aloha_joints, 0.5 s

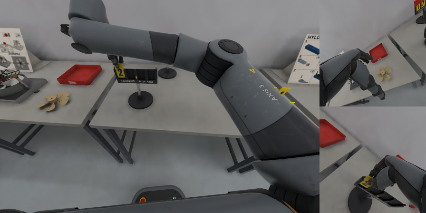R joints 102 18 -68 77 61 -94 84, 613 149 227, 4 0 -100, 99 -12 4, 0, tips 17 38 124, 24 54 125, 6 54 125, -14 43 56. L joints 29 96 19 90 93 -101 9, 470 522 372, 0 0 -100, -100 0 0, 96, tips 17 13 122, 29 -106 123, 6 -107 125, -18 -107 121. Torso joints 554. Base. Camera 129 -6 457, 67 -5 -74, -8 -100 0
[0.512, 1.675, 0.335, 1.572, 1.616, -1.755, 0.164, 1.00, 0.017, 0.013, 0.122, 0.029, -0.106, 0.123, 0.006, -0.107, 0.125, -0.018, -0.107, 0.121, 1.784, 0.310, -1.190, 1.337, 1.068, -1.640, 1.465, 0.00, 0.017, 0.038, 0.124, 0.024, 0.054, 0.125, 0.006, 0.054, 0.125, -0.014, 0.043, 0.056, 0.554, 0.000, 0.000, 0.000]

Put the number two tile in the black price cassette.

[0.512, 1.675, 0.336, 1.572, 1.616, -1.755, 0.164, 1.00, 0.017, 0.013, 0.122, 0.029, -0.106, 0.123, 0.006, -0.107, 0.125, -0.018, -0.107, 0.121, 1.773, 0.314, -1.194, 1.350, 1.061, -1.637, 1.474, 0.00, 0.019, 0.053, 0.118, 0.023, 0.045, 0.122, 0.006, 0.048, 0.121, -0.013, 0.043, 0.056, 0.554, 0.000, 0.000, 0.000]
